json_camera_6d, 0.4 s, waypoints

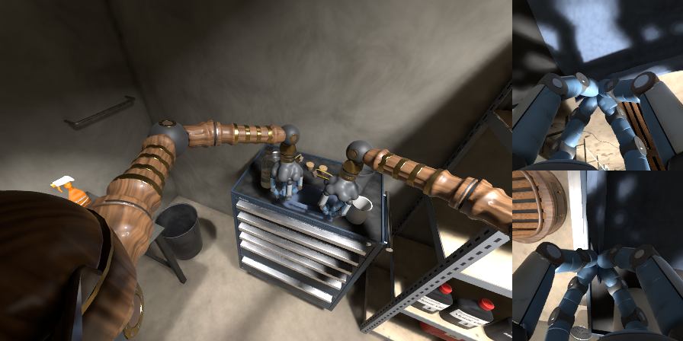R 299 167 841, -16 80 57, 93 -8 37, 6, tips 0 -13 176, 11 1 175, 2 12 174, -11 -2 174. L 128 115 900, 2 87 49, 100 -5 6, 5, tips 0 12 175, 11 2 175, -2 -12 175, -10 0 174. Camera 1698, 0 -76 -66
{"right": {"position": [0.299, 0.167, 0.841], "rotation": [-0.342, -0.590, 0.732, 0.927, -0.083, 0.367], "gripper": 0.006, "thumb": [0.000, -0.013, 0.176], "index": [0.011, 0.001, 0.175], "middle": [0.002, 0.012, 0.174], "ring": [-0.011, -0.002, 0.174]}, "left": {"position": [0.128, 0.115, 0.900], "rotation": [-0.073, -0.483, 0.873, 0.997, -0.049, 0.056], "gripper": 0.005, "thumb": [0.000, 0.012, 0.175], "index": [0.011, 0.002, 0.175], "middle": [-0.002, -0.012, 0.175], "ring": [-0.010, 0.000, 0.174]}}

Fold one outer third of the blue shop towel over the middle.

{"right": {"position": [0.311, 0.165, 0.872], "rotation": [-0.336, -0.652, 0.680, 0.937, -0.157, 0.312], "gripper": 0.000, "thumb": [0.000, -0.008, 0.172], "index": [0.003, 0.000, 0.170], "middle": [0.000, 0.004, 0.169], "ring": [-0.002, 0.000, 0.169]}, "left": {"position": [0.139, 0.113, 0.932], "rotation": [-0.066, -0.585, 0.809, 0.996, -0.086, 0.019], "gripper": 0.000, "thumb": [0.000, 0.008, 0.173], "index": [0.001, 0.000, 0.169], "middle": [0.000, -0.002, 0.169], "ring": [-0.002, 0.000, 0.169]}}
